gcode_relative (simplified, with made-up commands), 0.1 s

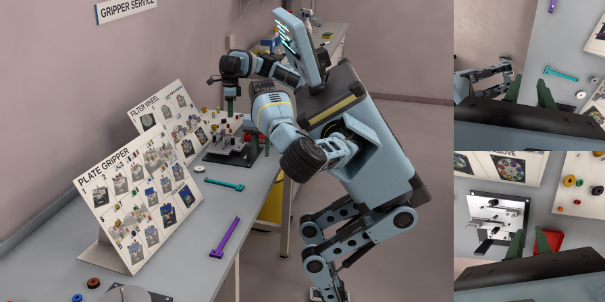R 492 -148 141, 1 1 -100, 11 -99 -1, 25. L 350 270 171, -1 1 -100, 97 -24 -1, 32. Base. Camera 321 1596 828, 10 -89 -44, -99 -10 -1

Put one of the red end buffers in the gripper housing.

T1 G91 G1 X4.6 Y-23.3 Z-4.7 A-0.2 B-0.1 C5.0 S24.6
